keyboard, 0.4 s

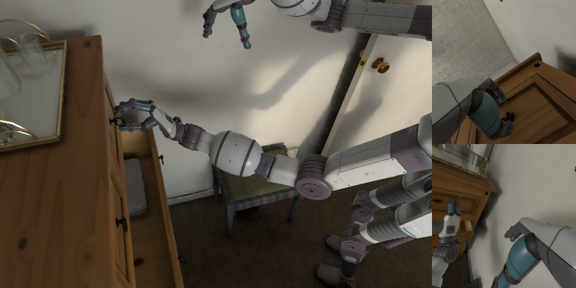R 34 518 883, 0 100 0, -87 0 50, 119, tips 21 -14 152, 30 130 154, 6 130 155. L -298 699 701, -96 -5 -27, -5 100 -1, 51, tips 22 -26 153, 30 -97 154, 6 -97 154. Camera 1063, 0 76 65, 100 0 0

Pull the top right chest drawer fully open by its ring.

L> f1 z7 thumb 0 3 0
